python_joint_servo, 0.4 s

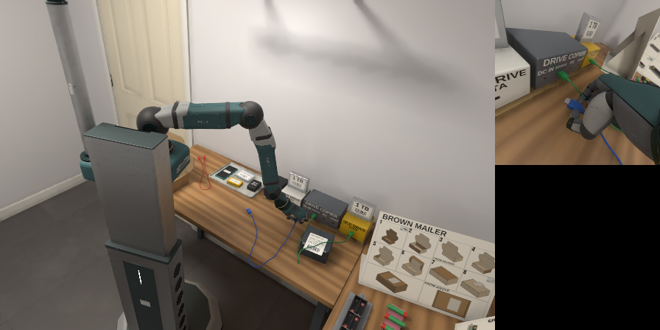R joints 72 76 90 -27 27, 273 -550 43, 29 -2 -96, -5 -100 0, 5, tips 18 33 106, 18 61 107, 6 45 63. Torso joints 868. Base. Camera -805 -560 1005, 82 20 -54, 27 -96 6
arm.servo_j([1.250, 1.334, 1.579, -0.476, 0.468])
arm.gripper.move(0.005)
arm.move_thumb(0.018, 0.033, 0.106)
arm.move_index(0.018, 0.061, 0.107)
arm.move_middle(0.006, 0.045, 0.063)
torso.move(0.868)
base.move(0.000, 0.000, 0.000)

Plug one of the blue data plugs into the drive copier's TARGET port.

arm.servo_j([1.231, 1.463, 1.441, -0.446, 0.411])
arm.gripper.move(0.000)
arm.move_thumb(0.019, 0.044, 0.101)
arm.move_index(0.020, 0.051, 0.102)
arm.move_middle(0.006, 0.046, 0.063)
